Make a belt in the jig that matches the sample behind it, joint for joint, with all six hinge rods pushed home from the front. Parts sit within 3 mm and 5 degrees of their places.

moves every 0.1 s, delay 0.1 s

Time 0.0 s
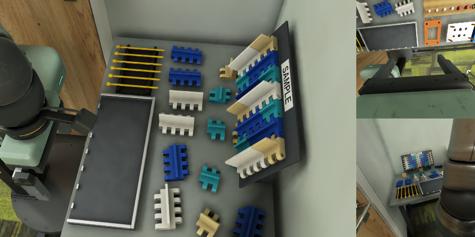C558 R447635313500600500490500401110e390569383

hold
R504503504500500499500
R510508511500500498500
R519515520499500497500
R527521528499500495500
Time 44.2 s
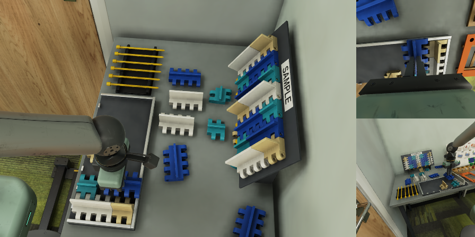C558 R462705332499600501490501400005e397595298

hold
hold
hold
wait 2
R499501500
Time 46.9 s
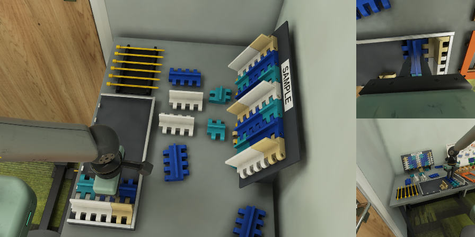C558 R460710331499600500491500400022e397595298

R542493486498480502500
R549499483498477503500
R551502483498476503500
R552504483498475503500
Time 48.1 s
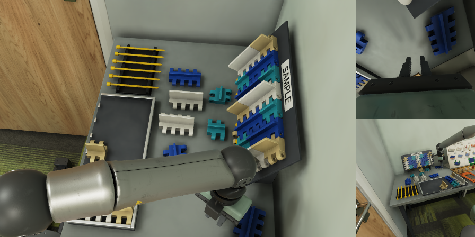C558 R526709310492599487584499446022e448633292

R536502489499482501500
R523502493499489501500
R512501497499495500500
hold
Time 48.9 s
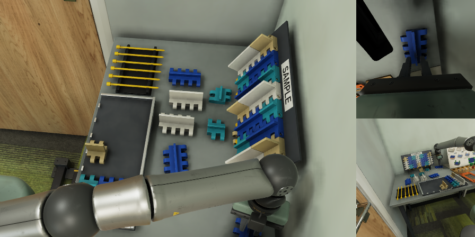C558 R540710305494598483594500467022e455645295

R500509500500499500500
R500514501
R500511501
R500505500
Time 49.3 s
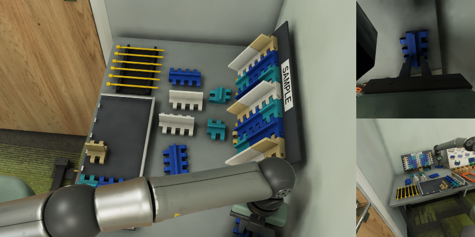C558 R540714306494598483595500468022e456646295

R500502500
R500501500
hold
hold
R500500500500500500478
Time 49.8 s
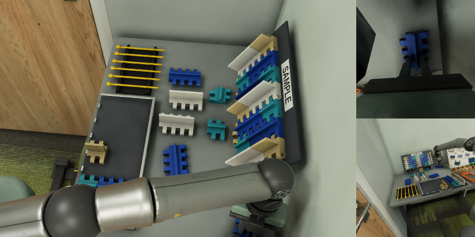C558 R540715305494598483595500468022e456646295

hold
hold
hold
R497499500
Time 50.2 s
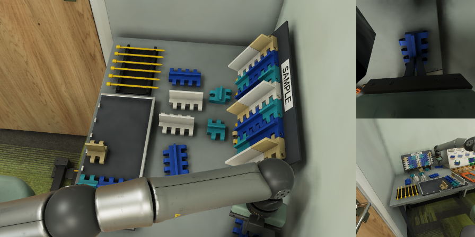C558 R540714305494598483595500468005e456646295

R488493502500501500500
R477487503
R467482505501502500500e477461488
R461479508501504500500e472459489
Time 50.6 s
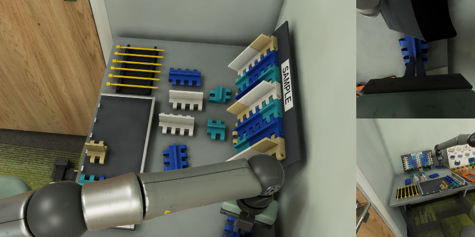C558 R533711306494598483594500467005e452639293

R455478510500507500500
R451479513500510500500
R450481515500513501500
R450483517500516501500
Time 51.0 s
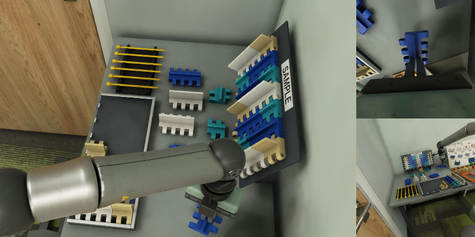C558 R512702311493599484589499455005e437620290

R450485520501518501500
R449487523501521500500
R450490525500524500500
R451492526500526501500
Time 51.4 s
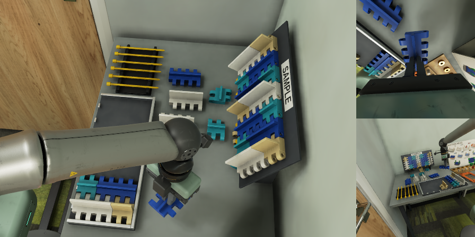C558 R487695322489599488569499428005e417604294

R451494527501527501500
R451494528501529501500
R451495529500529501500
R452497528500529501500
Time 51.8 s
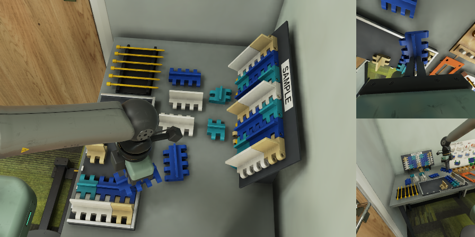C558 R468693332485599493537500407005e406599297

R453501528500528501500
R456508526501526501500
R468521519501519500500
R481529511500512500500
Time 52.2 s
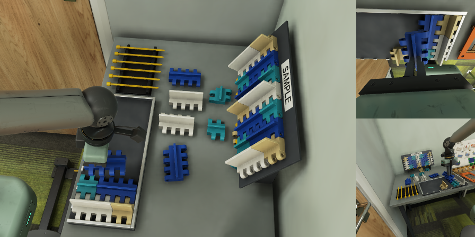C558 R448696343483599500498500400005e393594300

R492524505
R498514502
R500506500501500500500
R500502500
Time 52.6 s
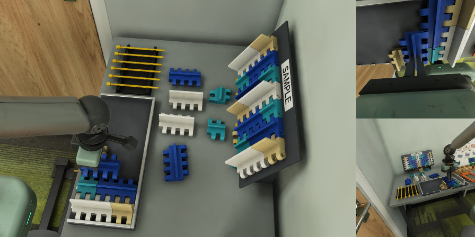C558 R445705345482598502491500400005e395595301

hold
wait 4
R501500500
hold
hold
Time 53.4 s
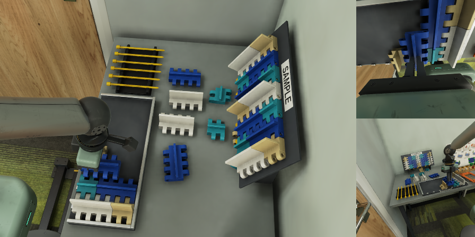C558 R445705345483598502491500400005e395595301

hold
R500501501
R500503500
R499505500
R499506500
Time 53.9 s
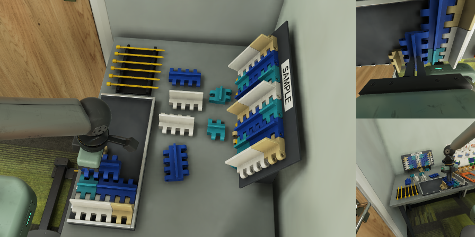C558 R445706345483598502491500400005e396595301

R500506500
R500505500
R500505500
R500505500
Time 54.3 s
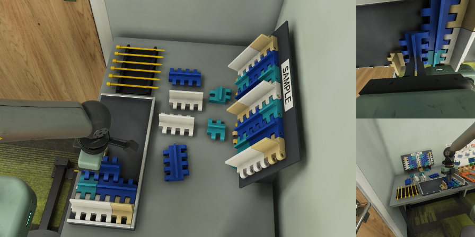C558 R445709346483598502491500400005e397596301

R500506500
R500506500
R500504500
hold
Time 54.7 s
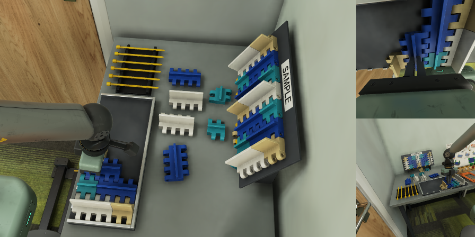C558 R445712346483598502491500400005e399597302

hold
R500501500500500500517
hold
hold
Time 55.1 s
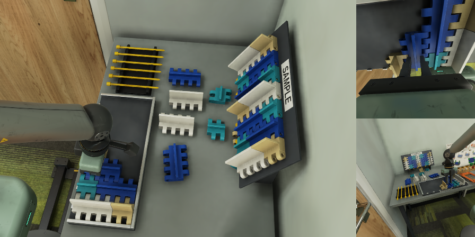C558 R445712346482598502491500400022e400597302

hold
R502495500
R505486500499501499500
R516483501499501495500
R535488503498501490500
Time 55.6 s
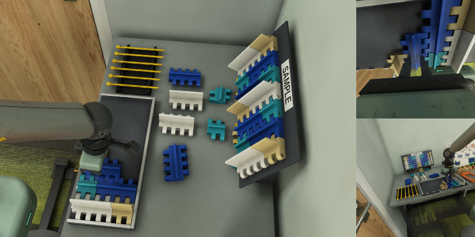C558 R446709346483599501490500400022e398596301

R550496505498502487500
R557501505498503485500
R559503505497503484500
R559504505497503484500
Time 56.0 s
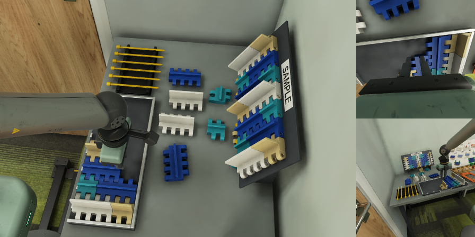C558 R465706347501600499487499401022e403598303

R559505506497503483500e524512511
R559505505497503483500
R560505506497502483500
R559504506497502483500
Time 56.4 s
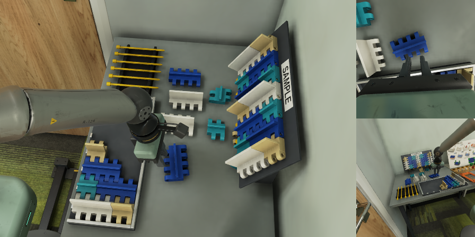C558 R492708350525597494482498402022e414604309

R558504505497503483500
R559504505497503483500
R556504505498502484500
R551504505498502486500
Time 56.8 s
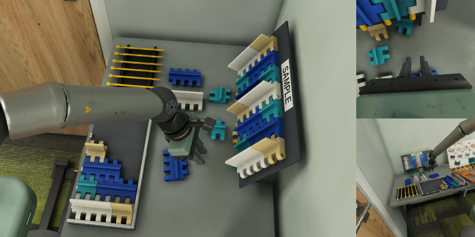C558 R518710352547587488478498403022e424612318

R541503504498502488500
R527502503499501492500
R514500501499500495500
hold
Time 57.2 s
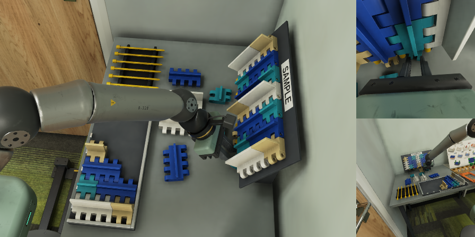C558 R535711354560578485475500403022e430621326

hold
R500500500
hold
hold
R500500500500500500534
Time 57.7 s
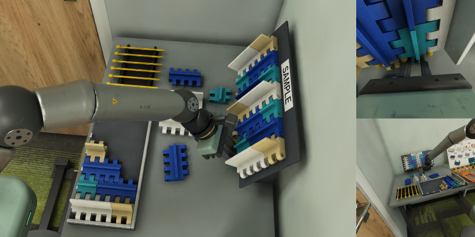C558 R537711354562577484475500403022e430621327

hold
hold
hold
R500501500
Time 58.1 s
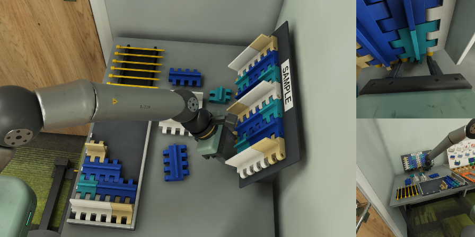C558 R537711354562577484475500403056e430621327

R499507500500501500500
R498514501
R500514500500501500500
R503510499
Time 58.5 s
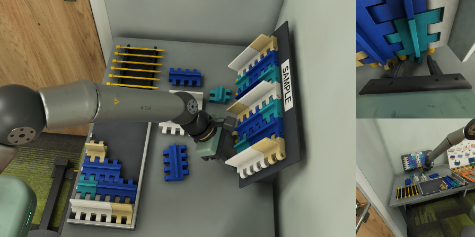C558 R536715354562577483474500403056e431622329

R503506499
hold
hold
R500500500500500500460
R500500500500500500460
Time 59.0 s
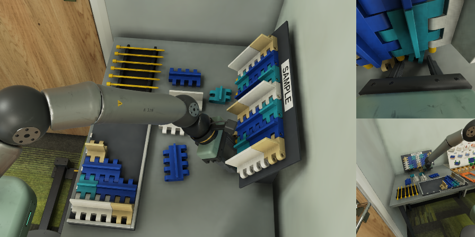C558 R537717354562577483474500404056e432624330

R500500500500500500460
R500500501500500500490
R498500501500500500490
R490497501500500500490
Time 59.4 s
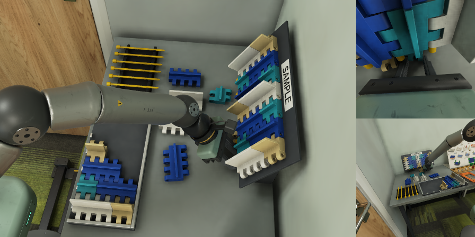C558 R537717354562577483474500404036e432624330

R480494501
R467490502e478480499
R457488502500502500500e471475498
R457486490500512500500
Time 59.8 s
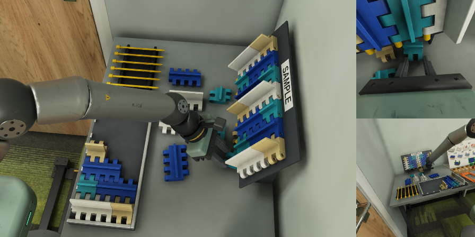C558 R526714355562577483473500404036e422616329

R465487475500523501500
R477491465500529501500
R488495463500530500500
R495507473499522500500
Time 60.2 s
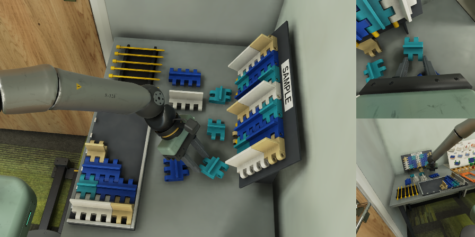C558 R513709345555577467447501415036e416612329

R498518485499512500500
R499517494
R499509498500501500500
R500502500
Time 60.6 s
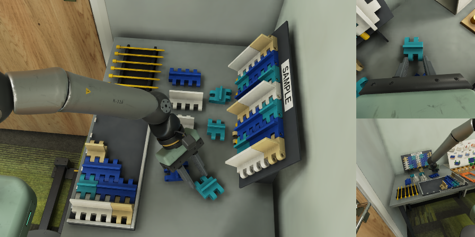C558 R511715337546577455430500428036e419615332

hold
hold
hold
R500501500
R500503500
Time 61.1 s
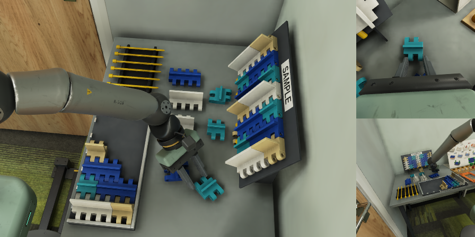C558 R512715338546577455430500429036e420615332

R500505500
R500506500
hold
hold
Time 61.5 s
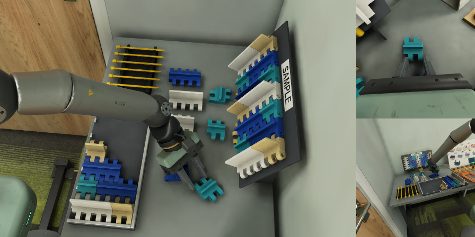C558 R512717338546577455430500429036e420616333

hold
R500500500500500500517
hold
hold
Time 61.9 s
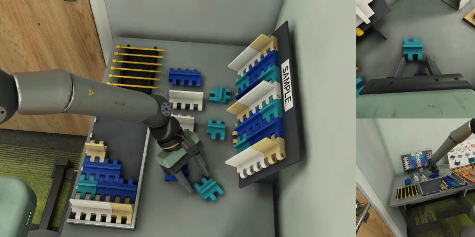C558 R512717338546577455430500429053e420616333

hold
R500495500500499501500
R501485499500496502500
R502482498501489505500
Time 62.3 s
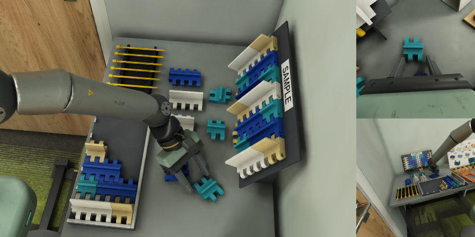C558 R512715337546577456431499428053e420616333

R502486498501480509500
R504492497501474511500
R504497497502472512500
R504500496502471513500
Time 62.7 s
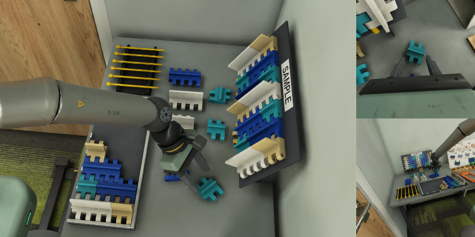C558 R513710336546584472458493409053e418610322

R504499497501471512500
R505500497501471512500
R505500497501470512500
R504500496501470511500
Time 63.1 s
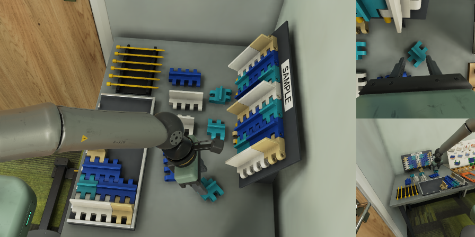C558 R515710335538592492503491400053e422608308

R504500497501470511500
R504500497501471511500
R504501497501473510500
R503500498501478507500
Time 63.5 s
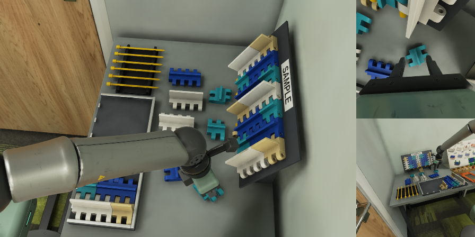C558 R517710334522597507547496412053e430613294

R502500498500485505500
R501500499500492503500
hold
hold
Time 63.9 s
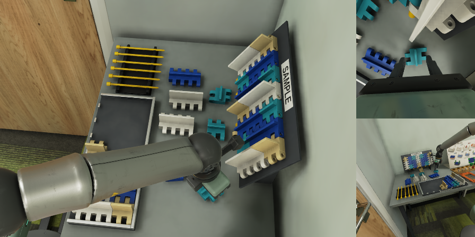C558 R517710333514598511563500423053e435617289

R500501500500500500500
hold
R500504500500500500469e502503497
R501511500
R501514500
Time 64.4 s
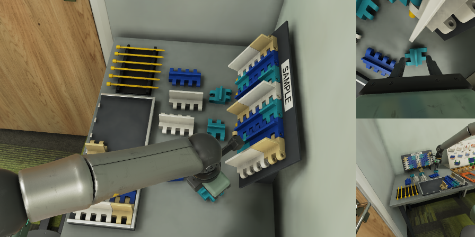C558 R517711333513598511563500423029e436619288

R500509501
hold
R500501500
hold
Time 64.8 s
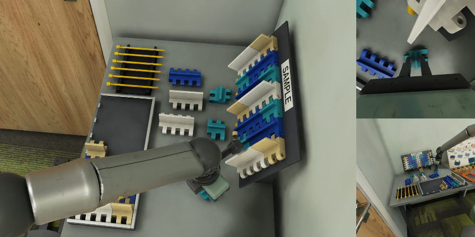C558 R518715333513598511563500423022e437619288

hold
hold
R500500500500500500478
hold
hold
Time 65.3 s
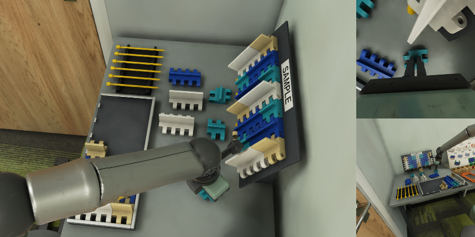C558 R518715333513598511563500423005e437619288

hold
R500494500
R498484500500501500500
R490474502500505500500
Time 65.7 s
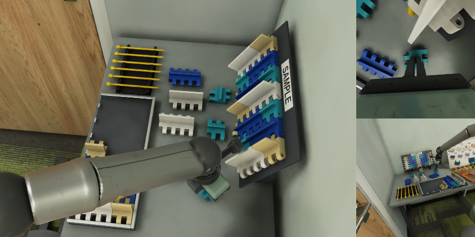C558 R518713333513598511563500423005e436619288

R478467505500510500500
R465471507499515500500
R454483509500521501500
R449493511500524501500
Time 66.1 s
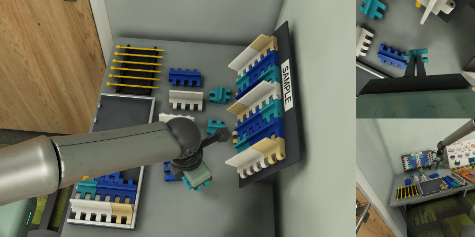C558 R506701336516598508548500412005e425609291

R447496511500524501500
R446497511500524500500
R446498511500524500500
R453503510500521501500
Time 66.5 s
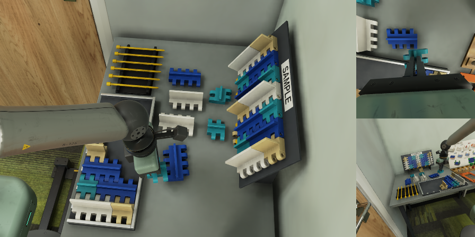C558 R482699340518598502512500401005e406599297

R465513507500517501500
R479518504500510501500
R491513502500504500500
R498507501500501500500
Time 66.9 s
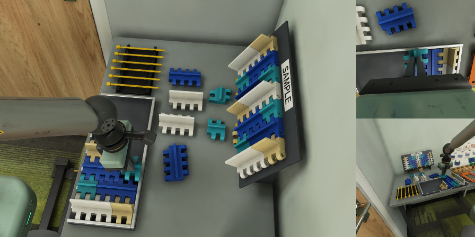C558 R468704343517599499491500400005e397596300

hold
hold
hold
R500501500
R498502500
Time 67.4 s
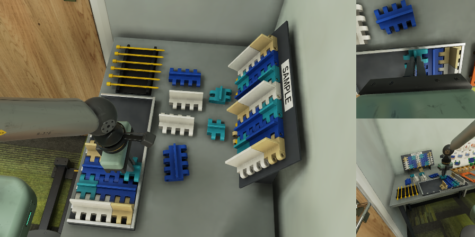C558 R468706343517599498490500400005e398596301

R497504500
R497504501
R498505501
R499506500
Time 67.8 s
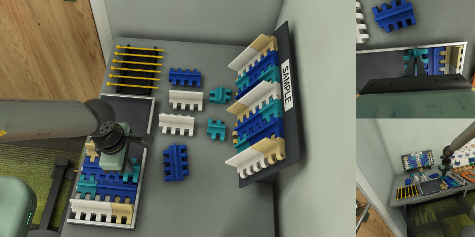C558 R467707343517598498490500400005e398596301

R500506500
R500505500
R500505500
R500506500
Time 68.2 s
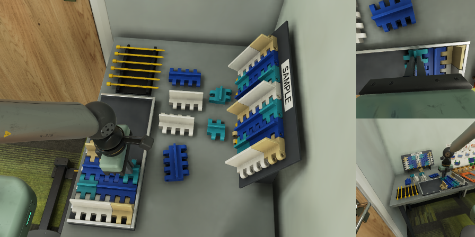C558 R467710343517599498490500400005e400597301

R500506500
R500504500
hold
hold
